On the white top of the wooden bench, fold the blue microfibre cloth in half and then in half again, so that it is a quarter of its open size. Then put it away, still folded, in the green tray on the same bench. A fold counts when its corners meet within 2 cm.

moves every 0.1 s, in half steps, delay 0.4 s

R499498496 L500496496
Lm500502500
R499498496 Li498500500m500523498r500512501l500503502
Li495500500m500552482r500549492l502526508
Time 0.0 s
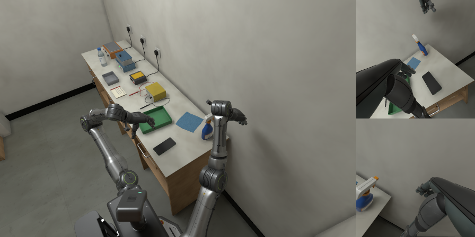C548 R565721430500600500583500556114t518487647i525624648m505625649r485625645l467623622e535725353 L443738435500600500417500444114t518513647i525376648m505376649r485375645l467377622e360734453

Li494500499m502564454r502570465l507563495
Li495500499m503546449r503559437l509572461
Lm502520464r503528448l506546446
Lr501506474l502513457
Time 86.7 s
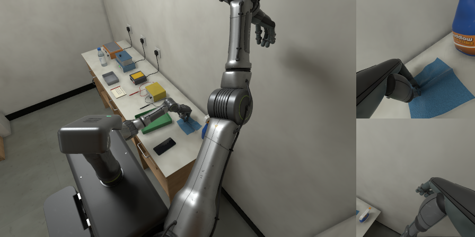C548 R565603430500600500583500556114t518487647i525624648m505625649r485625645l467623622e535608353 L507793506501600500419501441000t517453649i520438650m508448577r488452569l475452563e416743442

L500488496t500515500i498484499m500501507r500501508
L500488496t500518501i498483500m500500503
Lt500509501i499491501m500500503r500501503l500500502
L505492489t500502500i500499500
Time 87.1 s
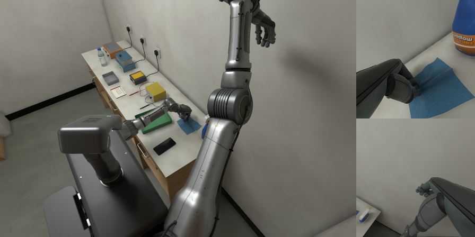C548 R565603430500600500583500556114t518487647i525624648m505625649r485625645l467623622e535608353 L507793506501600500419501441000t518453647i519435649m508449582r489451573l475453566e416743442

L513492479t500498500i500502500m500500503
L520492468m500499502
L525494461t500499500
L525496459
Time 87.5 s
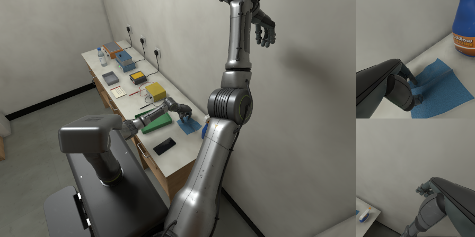C548 R565603430500600500583500556114t518487647i525624648m505625649r485625645l467623622e535608353 L507791505501600501419501441017t518469648i518419649m508449587r488452578l475454571e415743442

L525498459
L516498470
hold
L503498492
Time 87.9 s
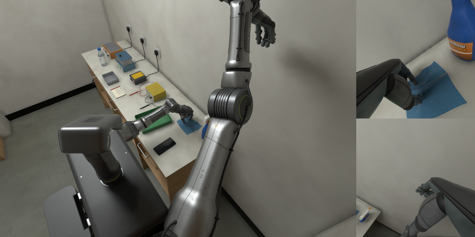C548 R565603430500600500583500556114t518487647i525624648m505625649r485625645l467623622e535608353 L511791500501600501419501441014t518467648i518421649m508449589r488452578l475454571e418745439

hold
hold
hold
L500502498
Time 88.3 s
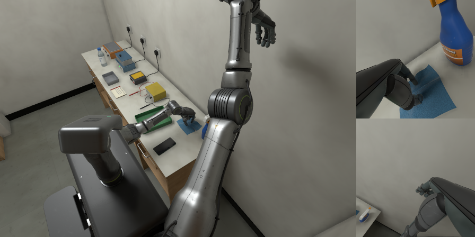C548 R565603430500600500583500556114t518487647i525624648m505625649r485625645l467623622e535608353 L513791497501600500419501441014t518467648i518421649m508448589r488452578l475454571e419747437

L498506500
L498510500
L498508500
hold
hold
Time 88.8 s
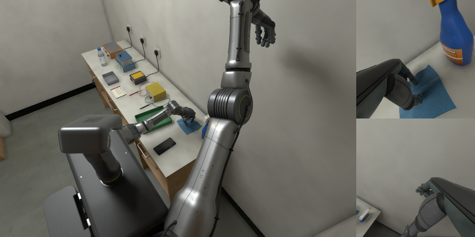C548 R565603430500600500583500556114t518487647i525624648m505625649r485625645l467623622e535608353 L513792497501600500419501441014t518467648i518421649m508448589r488452578l475454571e420747437

L498500498
hold
hold
Lt500497500i500503500
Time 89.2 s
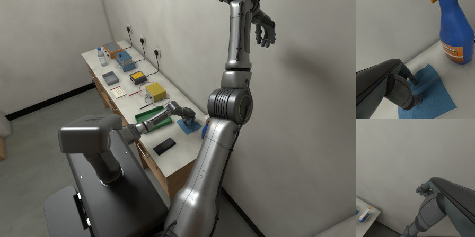C548 R565603430500600500583500556114t518487647i525624648m505625649r485625645l467623622e535608353 L513793497501600500419501441014t518467648i518421649m508448589r488452578l475454571e420747437

Lt500495500i500505500
hold
Lt500495500i500505500
Lt500495500i501505500
Lt500495500i501505500
Lt500495500i501505500
Lt500495500i500505500
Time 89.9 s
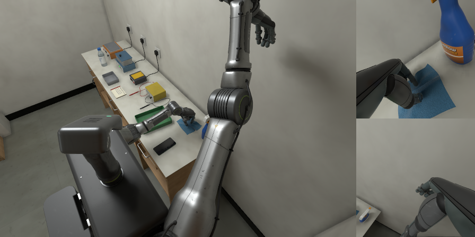C548 R565603430500600500583500556114t518487647i525624648m505625649r485625645l467623622e535608353 L513793497501600500419501441009t518463648i518425649m508448589r488452578l475454571e420747437

Lt500495500i500505500
Lt500494500i500506500
Lt500494500i501506500
Lt500494499i501506499
